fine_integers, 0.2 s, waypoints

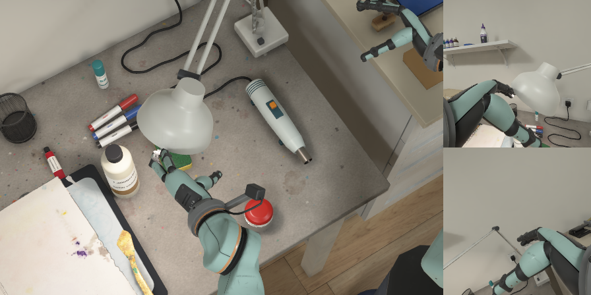R 374 -357 1238, 93 21 -30, 23 -97 6, 81, tips 13 -10 103, 18 89 104, 3 90 105. L 608 -69 1193, 10 -75 -66, -96 10 -26, 81, tips 13 11 103, 17 -88 104, 4 -90 105. Camera 434 371 2304, 11 -39 -91, -97 -24 -1
37416,-35664,123822,-24372,-3444,-18029,8060,1260,-1033,10330,1783,8897,10428,338,8962,10529,60796,-6875,119321,15732,-19764,9864,8060,1271,1064,10299,1653,-8804,10448,387,-8995,10500

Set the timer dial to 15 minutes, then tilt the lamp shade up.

37378,-35718,123809,-24369,-3442,-18016,8060,1258,-1031,10331,1785,8896,10429,337,8961,10529,60751,-6514,121228,16468,-20993,8709,8060,1265,1059,10301,1869,-9004,10349,388,-9009,10498
